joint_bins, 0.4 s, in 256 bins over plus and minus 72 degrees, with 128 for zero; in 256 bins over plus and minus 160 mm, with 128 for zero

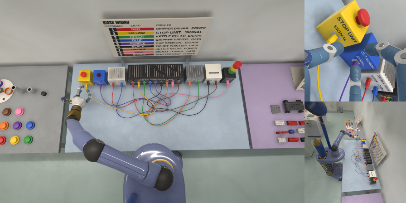R joints -66 65 -13 71 99 -46 9, 580 483 134, 90 -3 -43, 18 -88 44, 36, tips 0 -28 146, 21 12 146, -23 13 146. Torso joints 590. Base. Camera 189 39 1264, 26 0 -97, -3 -100 0

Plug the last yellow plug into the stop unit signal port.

127 101 135 150 136 125 117 166 128 111 128 142 136 128 114 136 128 128 128 128 128
